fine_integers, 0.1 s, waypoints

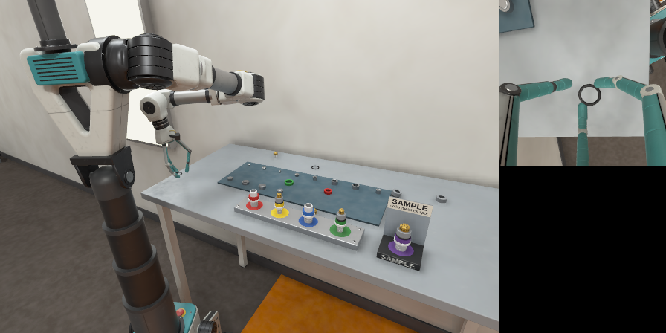R 326 -60 70, 8 -14 -99, -47 87 -16, 37, tips 0 -25 199, 22 13 200, -22 12 199. Base. Camera -649 -550 561, 89 18 -42, 16 -98 -8
32578,-6016,7038,-7617,29935,-2406,3729,0,-2463,19926,2184,1322,19976,-2175,1228,19939,0,0,0

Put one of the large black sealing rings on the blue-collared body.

30946,-15488,8886,-8381,29699,-2386,2250,0,-2445,19949,1785,1175,19877,-1890,1223,19917,62,-17,3
